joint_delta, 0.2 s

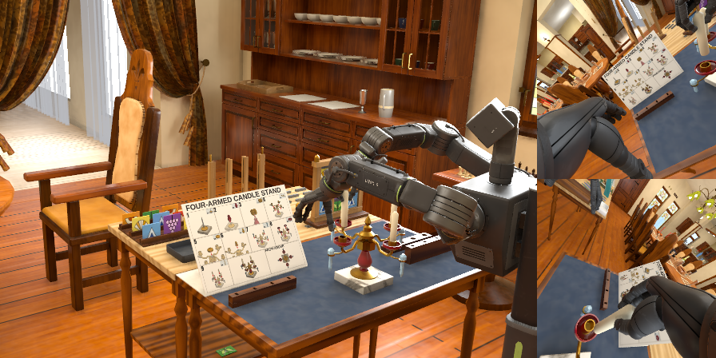R joints 114 2 -90 86 93 -62 37, 454 184 319, -1 -1 -100, 60 80 -1, 13, tips 13 27 105, 20 52 106, 5 53 105, -8 35 49, -18 35 44. L joints 51 127 -38 121 115 -57 6, 341 456 332, 0 0 -100, -100 0 0, 81, tips 13 10 103, 18 -89 104, 3 -90 105, -11 -90 102, -24 -88 86. Torso joints 691. Base. Camera -667 1678 918, 67 -69 -28, -71 -70 3

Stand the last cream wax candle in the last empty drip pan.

R481486483506468523524487t499508498i500497499m501495499r500501499l500500500 L500500500501501500500500 B500500500
